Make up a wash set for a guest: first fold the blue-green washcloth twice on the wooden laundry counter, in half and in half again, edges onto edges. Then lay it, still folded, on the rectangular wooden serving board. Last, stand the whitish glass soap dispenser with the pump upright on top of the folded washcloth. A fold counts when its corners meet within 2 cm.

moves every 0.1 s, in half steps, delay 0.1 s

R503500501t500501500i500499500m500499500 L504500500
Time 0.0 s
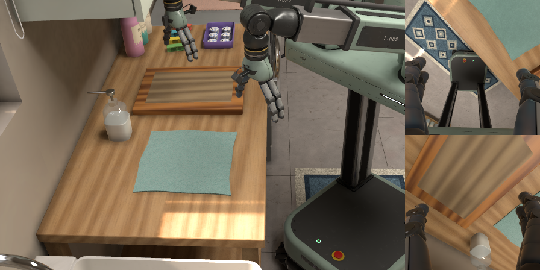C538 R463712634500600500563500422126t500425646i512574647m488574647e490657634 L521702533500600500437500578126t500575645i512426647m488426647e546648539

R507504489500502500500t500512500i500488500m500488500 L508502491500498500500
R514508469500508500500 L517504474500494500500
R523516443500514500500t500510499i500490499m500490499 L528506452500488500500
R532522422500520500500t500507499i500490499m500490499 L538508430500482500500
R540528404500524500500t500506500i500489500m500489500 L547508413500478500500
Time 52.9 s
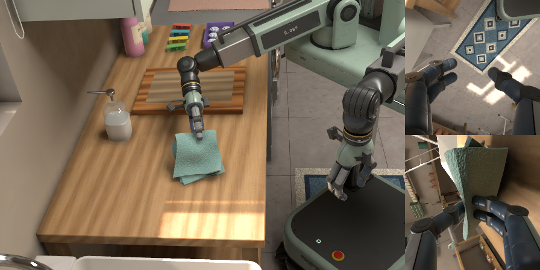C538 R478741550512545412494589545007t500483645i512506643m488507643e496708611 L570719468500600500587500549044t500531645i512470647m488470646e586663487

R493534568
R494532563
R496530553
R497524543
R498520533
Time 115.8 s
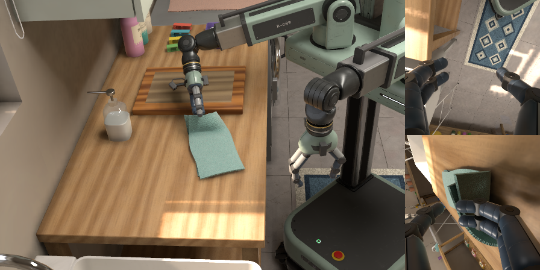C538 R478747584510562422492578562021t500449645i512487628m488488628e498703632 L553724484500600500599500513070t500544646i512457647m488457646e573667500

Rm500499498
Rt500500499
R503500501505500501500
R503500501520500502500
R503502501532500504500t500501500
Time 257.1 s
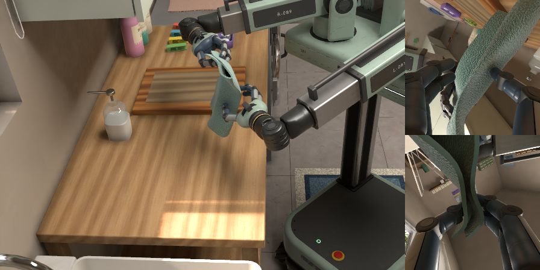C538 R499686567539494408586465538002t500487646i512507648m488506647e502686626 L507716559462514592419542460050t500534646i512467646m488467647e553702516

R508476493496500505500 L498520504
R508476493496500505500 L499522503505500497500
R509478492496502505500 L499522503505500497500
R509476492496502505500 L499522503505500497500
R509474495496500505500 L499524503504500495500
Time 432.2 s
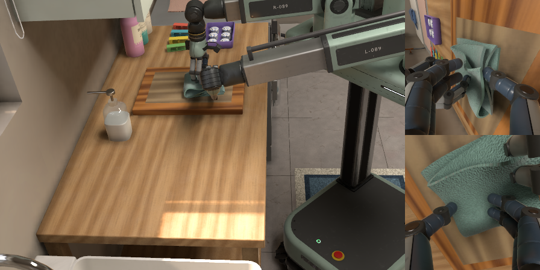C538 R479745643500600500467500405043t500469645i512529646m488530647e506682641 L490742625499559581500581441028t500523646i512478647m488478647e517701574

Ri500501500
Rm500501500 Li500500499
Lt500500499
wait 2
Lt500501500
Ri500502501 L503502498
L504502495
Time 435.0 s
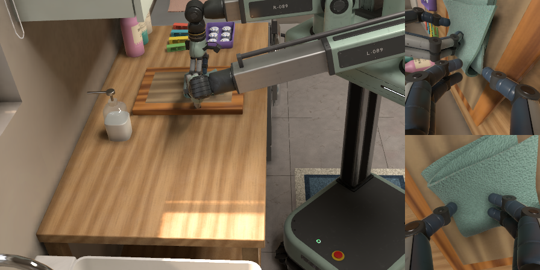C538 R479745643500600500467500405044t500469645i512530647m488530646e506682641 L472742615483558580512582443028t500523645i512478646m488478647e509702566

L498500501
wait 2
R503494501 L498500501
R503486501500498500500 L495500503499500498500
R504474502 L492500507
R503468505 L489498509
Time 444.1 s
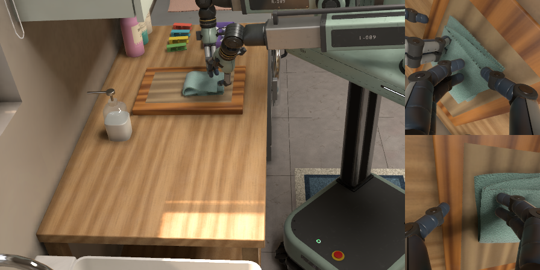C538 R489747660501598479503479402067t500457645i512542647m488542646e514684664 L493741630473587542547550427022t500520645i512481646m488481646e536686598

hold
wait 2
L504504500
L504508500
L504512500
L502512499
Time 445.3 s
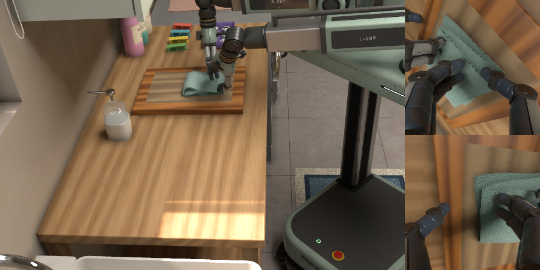C538 R489747660501598479503479402067t500457645i512542647m488542646e514684664 L493745630473587542547550427022t500520645i512481646m488481646e536689598

L503510501
L502508499
L502508499
Lt500500501
L503506501
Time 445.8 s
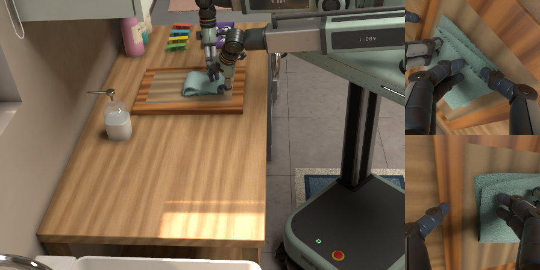C538 R489747660501598479503479402067t500457645i512542647m488542646e514684664 L493746630473587542546550427022t500520645i512481646m488481646e536690598

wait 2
L503500501t500502501
Lt500503501
hold
Lt500503501
Lt500503501
Lt500504501
hold
R503502501504500500500
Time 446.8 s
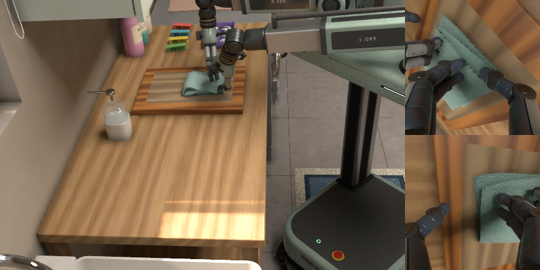C538 R489747660501598479503479402067t500457645i512542647m488542646e514684664 L493746630473587542546550427022t500519645i512481646m488481646e536690598

R503502501507500501500
R503504501507500501500
R504502500507500501500 Lt500504501
R506502503
R507500505504500500500
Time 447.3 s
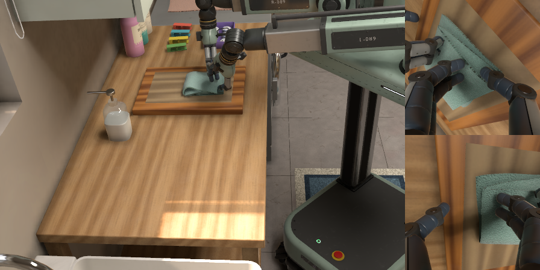C538 R489747661501599484502484401067t500457645i512542647m488542646e514684662 L493746630473587542546550427022t500520646i512481646m488481646e536690598

R508500509503500501500
R509500511
R509502511
R510502510
R509502508 Lt500504501
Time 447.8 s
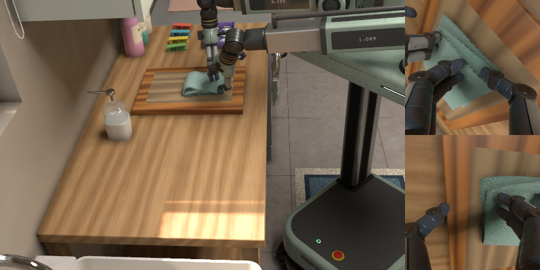C538 R490747663500599485503485401067t500457645i512542647m488542646e515684663 L493746630473587542546550427022t500520646i512481646m488481646e536690598

R508500507
hold
R504500502
hold
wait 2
R502492499t500511500i500489500m500489500 L504496500
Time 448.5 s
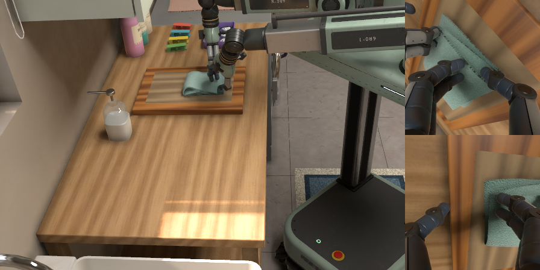C538 R491747664500599485503485401067t500457645i512542647m488542646e516684664 L493746630473587542546550427022t500520646i512481646m488481646e536690598

R502482496503500501500t500503500i500498500m500498500 L504486500
R498468492t500507499i500495499m500495499 L506476499500502500500
R495460487505500501500t500505500i500495500m500495500 L509470492503504501500
R485456481507500501500i500495500m500495500 L514466485504508502500t500501500
R476460474509502500500t500503500i500495500m500496500 L518466476507512505500t500498499
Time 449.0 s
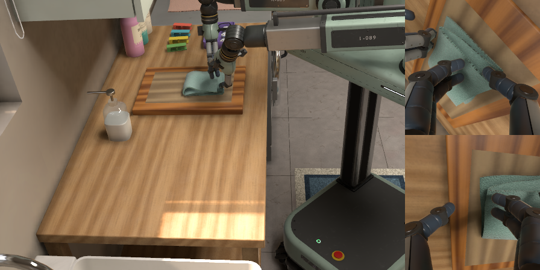C538 R489741662500599488503488401049t500467645i512533647m488533646e515679661 L494741629474586543545551426025t500523646i512481646m488481646e537686597

R465466467509502500500t500502500i500499500m500499500 L521470468510516506500t500497499
R457474460507504501500t500506499i500496500m500496500 L519474461513518506500
R451482454507504501500t500501500i500499500m500499500 L517478458513520506500
R449488446507502501500t500504499i500496499m500496499 L516482456516522507500
R445492439507502501500t500498500i500499500m500499500 L514486453518524508500
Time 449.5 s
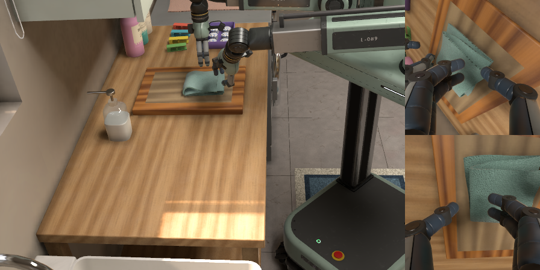C538 R480736654500600494500494400042t500471645i512530646m488530646e507675652 L498736622476581554533559426023t500521645i512481646m488481646e539684585

R445494432507502501500i500501500 L513490451520524507500
R449496435507502501500t500497501i500501501m500501501 L508494454520522507500
R456498435505502501500 L507496459517520506500
R465502442504502502500 L505498469515516505500
R472506447503502501500 L502498476514512504500
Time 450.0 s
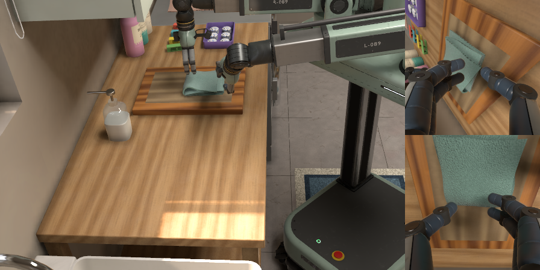C538 R469735639500600499499499400044t500469646i512530647m488530647e496674640 L500734613482571568518570431023t500521645i512481646m488481646e538687572

R481512455503504501500 L502500483510508501500
R486516464 L500500488507506501500
R492520474 L501502493
R498522485
R501526490
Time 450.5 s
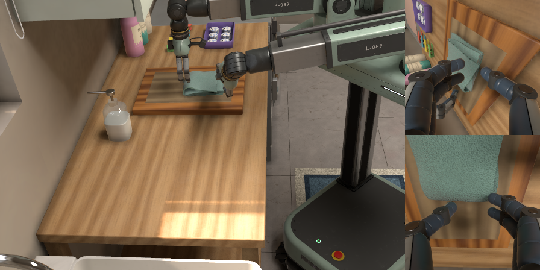C538 R466738634500600500497500400044t500469646i512530647m488530647e493676634 L499734611484568571515573433023t500521645i512481646m488481646e536689568

R503526494
R505524497
R507520501
R510518501
R513516502
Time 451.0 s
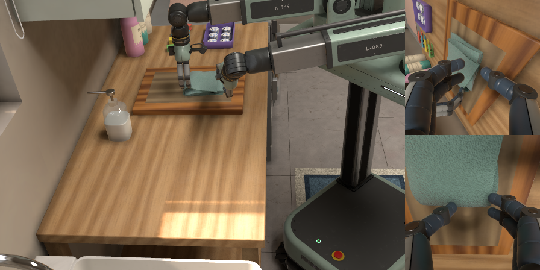C538 R466743633500600500497500400044t500469646i512530647m488530647e494680633 L499734611484568571515573433023t500521645i512481646m488481646e536689568

R511512503
R511510503
hold
hold
hold
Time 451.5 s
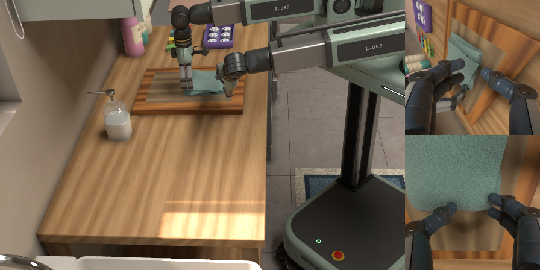C538 R468745633500600500497500400044t500469646i512530646m488530647e495682634 L499734611484568571515573433023t500521645i512481646m488481646e536689568

Ri500500499
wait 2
L493502504491508500500
L484504509481516499500
R502502499 L476508514473522497500
R502504499 L472512516470524496500
Ri500500501 L471516519470524496500
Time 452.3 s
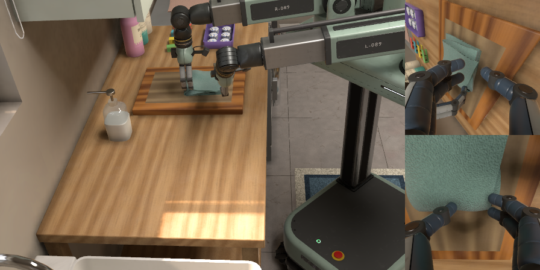C538 R468745633500600500497500400044t500469646i512530646m488530647e495682633 L496735613493577563508564423023t500521645i512481646m488481646e527686573

L470518520471524498500
L468522525472524500500
R503504501 L466526526473522501500
Rt500501499 L467530528473520501500
Ri500501500 L472532528478518501500
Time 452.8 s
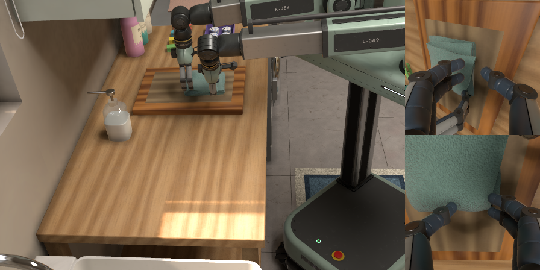C538 R468745633500600500497500400044t500469645i512530647m488530647e495682634 L489740617502588547495547412023t500521645i512481646m488481646e514684585

L476534523483514503500
L485532518488510502500
L492528509
Rt500499501 L499520505
L501514502
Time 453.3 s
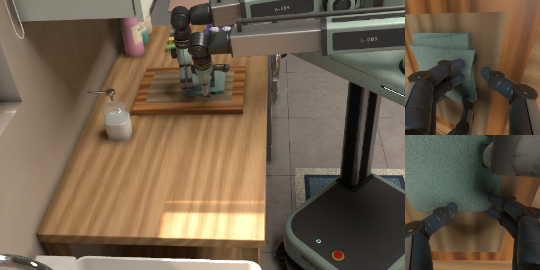C538 R468745633500600500497500400044t500469645i512530646m488530647e495682634 L485746620505592539488539409023t500521645i512481646m488481646e509688592

L504510502
L505506501
L508502502
L511502503
L514502504
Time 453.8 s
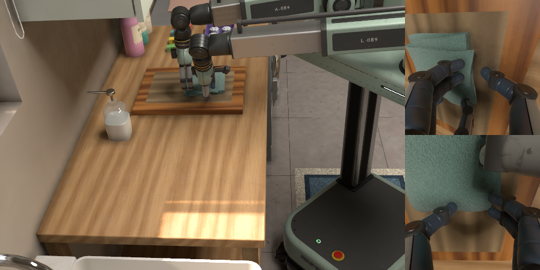C538 R468745633500600500497500400044t500469646i512530646m488530647e495682634 L486747621504592539488539409023t500521645i512481646m488481646e510688593

L514502504
L514500504
L511500503
Lm500501501
hold
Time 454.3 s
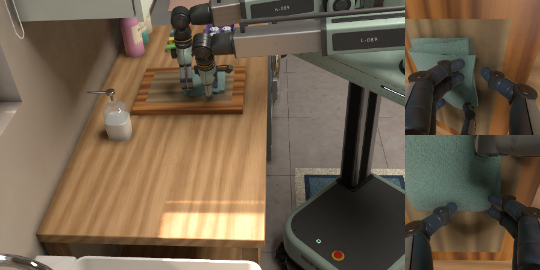C538 R468745633500600500497500400044t500469646i512530646m488530647e495682634 L488747622504592539488539409023t500521645i512481646m488481646e512688593

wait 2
Ri500501501 L501502502497502499500
L501504502496502500500
L501504502494502501500
L503504501
L504504502496500500500m500499499
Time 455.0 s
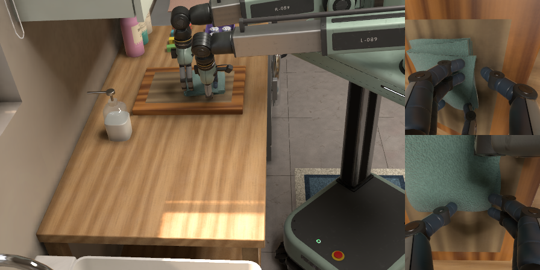C538 R468745633500600500497500400044t500469646i512530647m488530647e495682634 L488748622505593536487537408022t500521645i512481646m488482647e511688595

L506502503
L508502507
L508502507i500499501
L509502508m500499501
Ri500501500 L509502508
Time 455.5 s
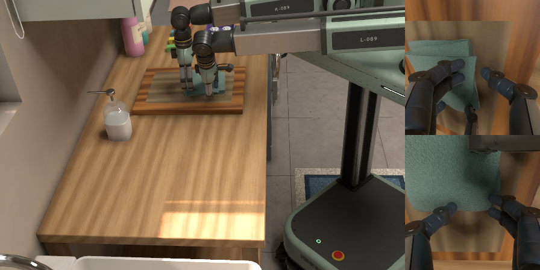C538 R468745633500600500497500400044t500469646i512530647m488530647e495682634 L488748623505594535487535407022t500521645i512481646m488482646e512688596

L508502507
hold
Ri500501500 Lm500498501
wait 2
L503496498
L505492497m500497501
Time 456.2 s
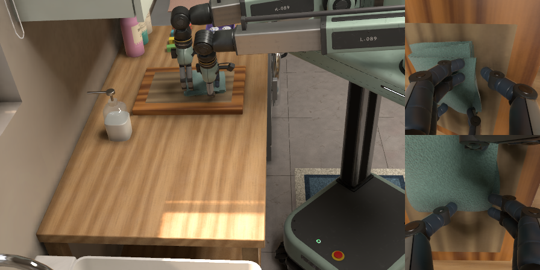C538 R468745633500600500497500400044t500469646i512530646m488530647e495682634 L489748624505594535487535407022t500521645i512481647m488481647e513688597

L513490495
L518492495
L522494499
L520496502m500501500
L517498509
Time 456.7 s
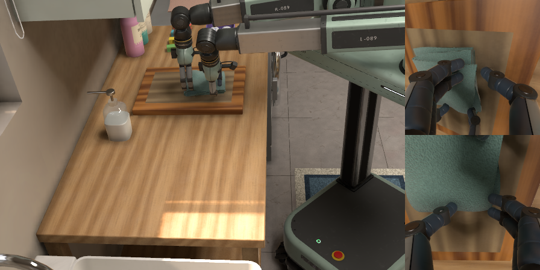C538 R468745633500600500497500400044t500469646i512530646m488530647e495682634 L492746623505594535487535407024t500521645i512481647m488479647e516687597

L510500510m500502499
L509500511
L507500512
L507498512
Rt500499500 L506498510
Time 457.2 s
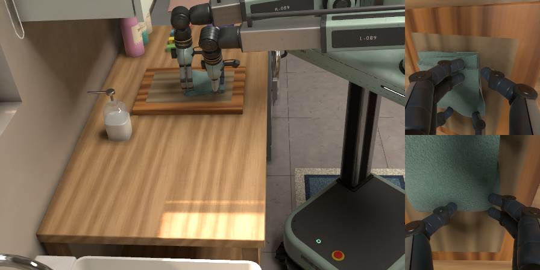C538 R468745633500600500497500400044t500469646i512530646m488530647e495682634 L494746626505594535487535407023t500521645i512481647m488481646e517687599

L508498509
L507498508
L506498506
hold
hold
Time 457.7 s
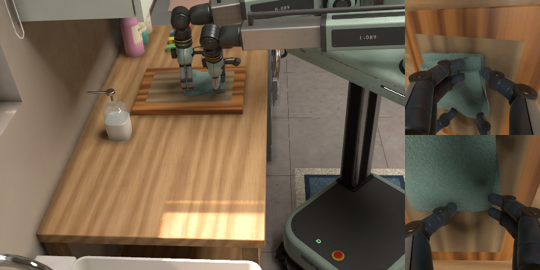C538 R468745633500600500497500400044t500469645i512530646m488530647e495682634 L494745627505594535487535407023t500521645i512481647m488481646e518686600

hold
L502502492503500501500
L497502483506498499500
L488502479506498499500
L477502483506500499500
Rt500500499 L468504488506500499500
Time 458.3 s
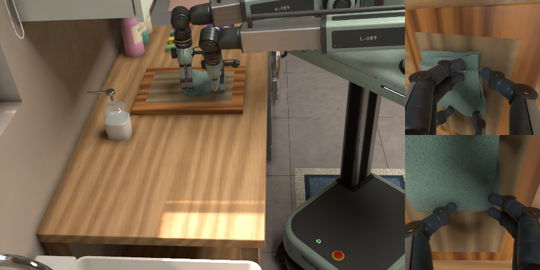C538 R468745633500600500497500400044t500469645i512530646m488530647e495682634 L492745625505592538488538408023t500521645i512481647m488481646e516687596

Rt500501500i500502501 L466504492
L470508496
L479510500
L489512501501500502500
Rt500499500 L497510502
